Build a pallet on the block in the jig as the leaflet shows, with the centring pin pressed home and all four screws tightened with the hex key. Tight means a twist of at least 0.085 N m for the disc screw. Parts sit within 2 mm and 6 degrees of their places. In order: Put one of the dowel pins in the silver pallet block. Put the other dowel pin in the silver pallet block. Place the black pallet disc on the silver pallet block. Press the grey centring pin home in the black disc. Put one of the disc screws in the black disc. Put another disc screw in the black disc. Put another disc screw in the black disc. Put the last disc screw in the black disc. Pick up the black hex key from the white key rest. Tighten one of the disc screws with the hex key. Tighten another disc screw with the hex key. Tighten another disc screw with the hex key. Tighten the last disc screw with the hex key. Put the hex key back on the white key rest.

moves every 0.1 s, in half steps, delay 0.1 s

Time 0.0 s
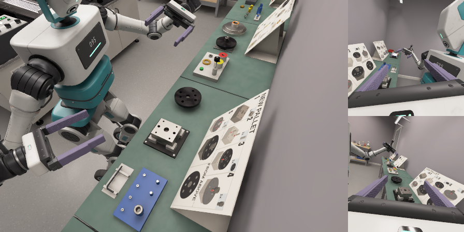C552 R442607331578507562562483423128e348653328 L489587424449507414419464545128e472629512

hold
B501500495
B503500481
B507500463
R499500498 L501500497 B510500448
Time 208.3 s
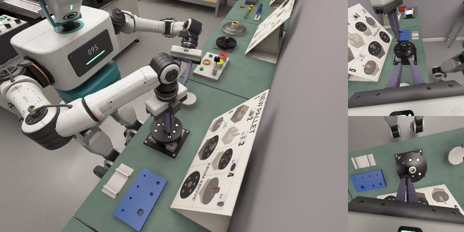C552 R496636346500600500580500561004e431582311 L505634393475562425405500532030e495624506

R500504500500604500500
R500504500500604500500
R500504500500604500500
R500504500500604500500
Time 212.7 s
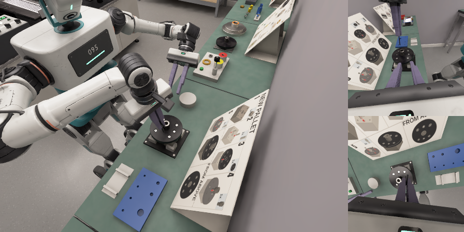C552 R488626342515598516425522437004e412576299 L498631386470552420406499534030e494628504

R440488476522482482500 L440478438471508513500
R437488476522482482500 L440476438469508512500
R439488475524482481500 L440478438469508512500
R439486475524482481500 L442478439471508513500
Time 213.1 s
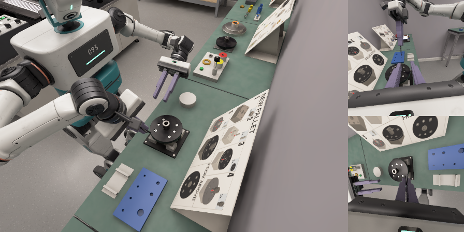C552 R474623337526590535439543433004e390584289 L485627373461530413409498541033e492638496

R439486475522482482500 L442478439471508513500
R440486476521482481500 L443480438472508512500
R443486476519482483500 L447484433476506510503
R454490481515486487500 L450490430486502506500
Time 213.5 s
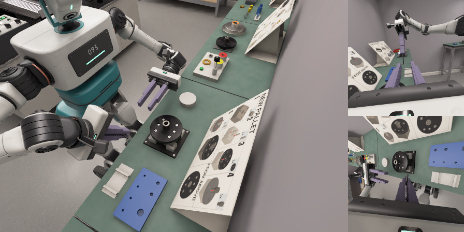C552 R461620331533578553456562435004e368592287 L472622359453507412412499547033e487650484

R467492488511490491500 L456496430
R483496495507494496500 L466498443
L478500460
L490500479
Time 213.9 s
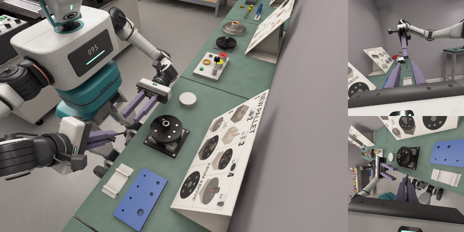C552 R453618328534571562466571438004e359594288 L463620345452500412412500548036e485653471

R500500500
L501500501500500500500
hold
hold
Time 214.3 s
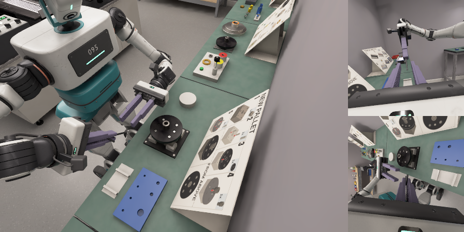C552 R453618328534571562466571438004e359594288 L461620342452500412412500548036e485653468

hold
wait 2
L491500483500500500494
L482500466500500500487
L478500460
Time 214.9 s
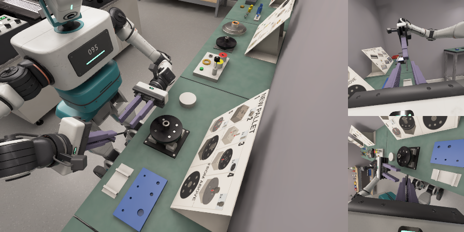C552 R453618328534571562466571438004e359594288 L460620340452500412412500548036e485653467

L478500462500500500482
L482500464e492500465
L484500468501498501500e492500470
L490500482
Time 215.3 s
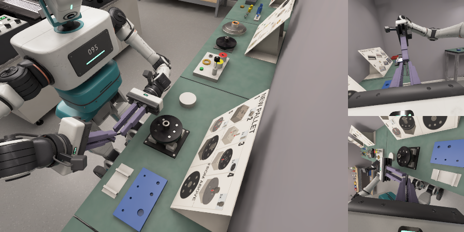C552 R453618328534571562466571438004e359594288 L456620332452500412412500548018e484653459

hold
hold
L500500500501500499482
hold
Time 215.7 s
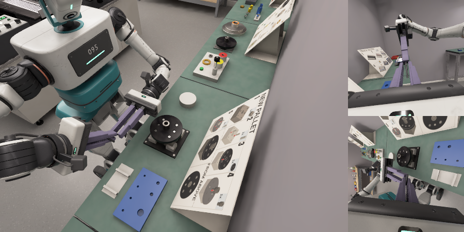C552 R453619328534571562466571438004e359594288 L455620330453500412412499547018e483652457

hold
hold
hold
hold
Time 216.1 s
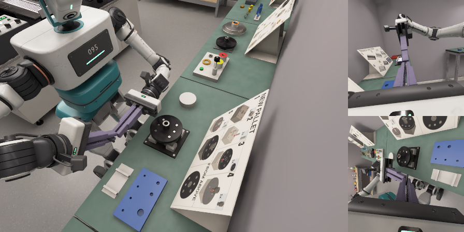C552 R453618328534571562466571438004e359594288 L455620330453501412412499547006e484652457

hold
hold
R500500500500500500521
hold
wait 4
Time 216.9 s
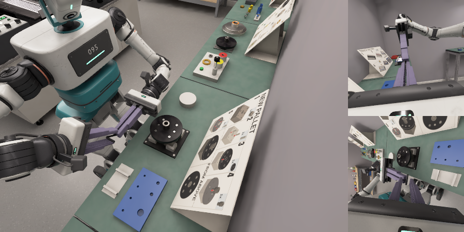C552 R453619328534571562466571438025e359594288 L455620330453501412412499547005e484652457

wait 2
R490480482500500500508
R479460464500500500519 L500502500
R473444453 L497516492507500496500
R472440448500500500525 L491530483517500491500
